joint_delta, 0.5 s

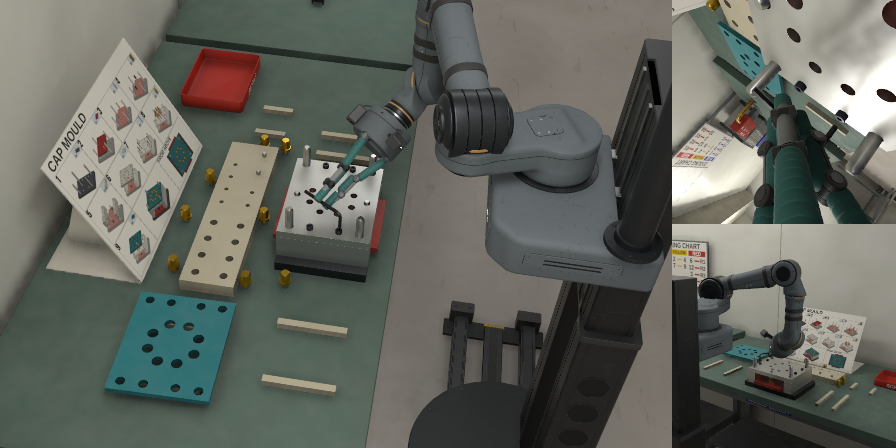R joints -21 96 66 115 36 70 -114, 453 -43 138, 55 67 -50, -27 -42 -86, 11. Torso joints 877. Base. Camera 275 1214 1304, 9 -71 -70, -99 -16 4

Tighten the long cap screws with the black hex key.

R502497518487506496496489 B500500500
